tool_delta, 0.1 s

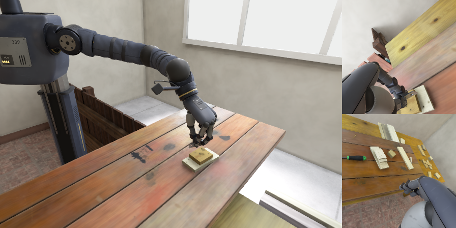R -600 162 350, 0 100 0, 3 0 -100, 96, tips 15 -12 123, 21 106 124, 4 106 125, -13 107 122, -28 104 102. L 87 348 499, -1 100 1, -73 -1 69, 0, tips 14 -39 124, 24 -50 125, 7 -52 126, -10 -42 56, -22 -42 51. Camera 430, 1 45 89, 100 -2 0

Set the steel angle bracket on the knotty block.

R500500500 L493486509501500513500t504483494i499505498m499507496r499498499l500500501
